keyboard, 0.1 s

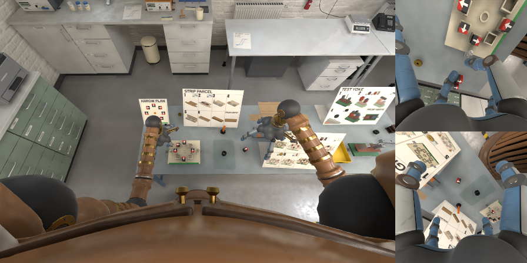R 362 809 364, 0 100 0, -100 0 0, 195, tips 0 -110 179, 109 0 179, 0 109 179, -109 0 179. L -227 995 411, 1 100 0, 91 0 -42, 29, tips 0 25 178, 146 0 158, 0 -24 179, -144 0 160. Base. Head 0 63. Camera 1105, 0 89 45, 100 0 0

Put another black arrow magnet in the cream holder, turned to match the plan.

L> a15 s3 e4 z3
